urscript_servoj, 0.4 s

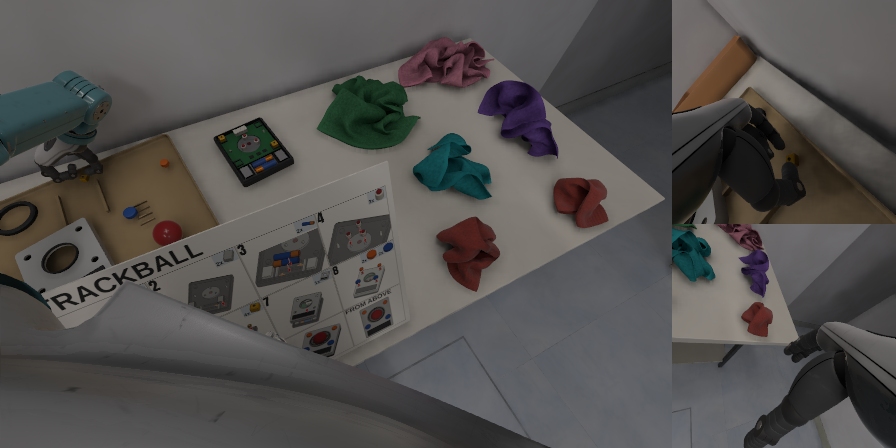R joints -7 53 26 130 54 -84 19, 392 -410 189, 0 0 -100, 100 0 0, 96, tips 15 -12 123, 21 106 124, 4 106 125. L joints 47 63 -60 51 46 -86 125, 341 697 14, -4 6 -100, 66 -75 -7, 11, tips 17 -29 106, 17 -65 108, 6 -43 74. Torso joints 330. Base. Head 20 60. Camera 123 23 569, 47 17 -87, 34 -94 0
servoj([-0.1179, 0.9320, 0.4619, 2.2731, 0.9392, -1.4710, 0.3230]) # right
rq_move(0) # right
set_thumb([0.015, -0.012, 0.123]) # right
set_index([0.021, 0.106, 0.124]) # right
set_middle([0.004, 0.106, 0.125]) # right
servoj([0.8183, 1.1030, -1.0386, 0.8911, 0.8095, -1.5092, 2.1730]) # left
rq_move(227) # left
set_thumb([0.017, -0.029, 0.106]) # left
set_index([0.017, -0.065, 0.108]) # left
set_middle([0.006, -0.043, 0.074]) # left
set_torso([0.330])
set_base([0.000, 0.000, 0.0000])
set_head([0.3491, 1.0492])

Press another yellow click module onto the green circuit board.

servoj([0.8109, 1.0754, -1.0399, 0.8498, 0.8009, -1.4822, 2.1706]) # left
set_thumb([0.018, -0.029, 0.107]) # left
set_middle([0.006, -0.044, 0.074]) # left
set_head([0.3479, 1.0505])
